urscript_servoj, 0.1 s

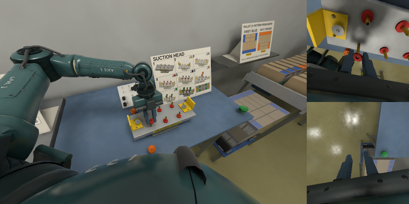R joints 120 73 -92 100 -76 114 -110, 390 -401 1162, 0 0 -100, 64 77 0, 29. L joints 93 41 -99 114 -71 77 107, 348 96 968, -27 -20 -94, 61 -79 -1, 22. Torso joints 414. Base. Head 15 46. Camera 107 21 1343, 67 18 -72, 26 -97 0
servoj([2.0879, 1.2747, -1.6058, 1.7464, -1.3244, 1.9935, -1.9260]) # right
rq_move(188) # right
servoj([1.6252, 0.7120, -1.7192, 1.9860, -1.2459, 1.3448, 1.8685]) # left
rq_move(205) # left
set_torso([0.414])
set_base([0.000, 0.000, 0.0000])
set_head([0.2616, 0.8032])

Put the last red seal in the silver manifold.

servoj([1.6288, 0.6896, -1.7245, 1.9574, -1.2260, 1.3763, 1.8703]) # left
rq_move(254) # left
